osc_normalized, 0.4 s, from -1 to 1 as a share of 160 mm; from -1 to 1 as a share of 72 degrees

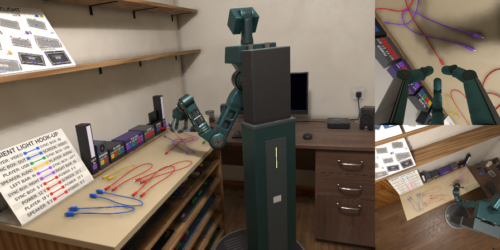R 331 303 966, 43 17 -89, -87 35 -35, 22, tips 0 -19 152, 16 9 153, -17 10 152. Base. Camera -1304 862 1426, 90 -35 -25, -38 -92 -9

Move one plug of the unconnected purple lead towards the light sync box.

[-0.180, -0.193, -0.463, -0.211, 0.054, 0.062, 0.70, 0.000, 0.000, 0.000, 0.000, 0.000, 0.000, 0.000, 0.000, 0.000, 0.000, 0.000, -0.001]
